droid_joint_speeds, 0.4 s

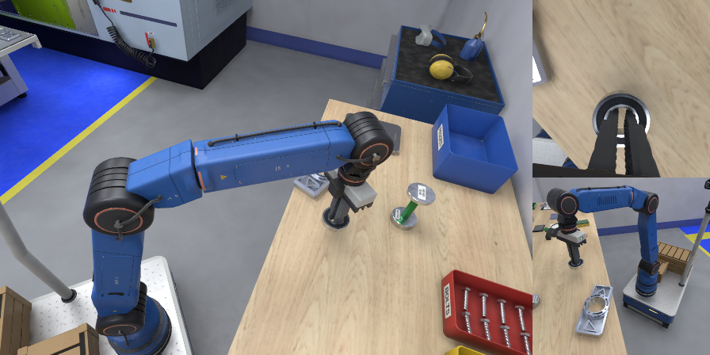R joints 14 11 73 0 95 -14, 888 -230 79, 2 -1 -100, 0 -100 1, 9. Camera 492 -544 731, 33 59 -74, 90 -42 6

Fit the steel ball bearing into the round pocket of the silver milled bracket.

[-0.33, 0.13, -0.18, -0.01, -0.01, 0.34, 0.80]
